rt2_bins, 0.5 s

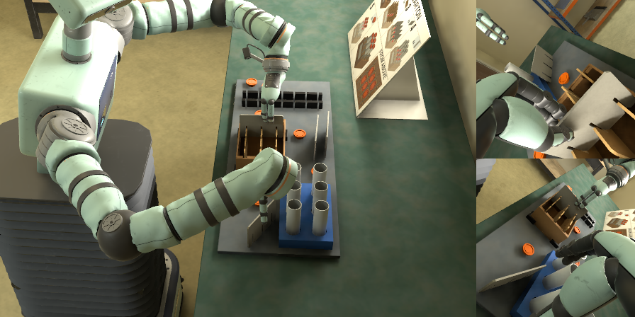R 521 -315 172, 0 0 -100, 0 100 0, 81, tips 13 -10 103, 18 89 104, 3 90 105. L 518 18 120, 2 -7 -100, 6 100 -7, 0, tips 13 -32 105, 20 -44 105, 5 -43 105. Base. Camera 544 -1227 1146, -6 73 -68, 100 7 -2

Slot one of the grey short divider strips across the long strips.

0 128 128 128 128 128 128 0 128 128 128 128 128 128 128 128 128 128 128 121 128 128 128 255 128 128 128 128 128 128 128 128 128 128 128 128
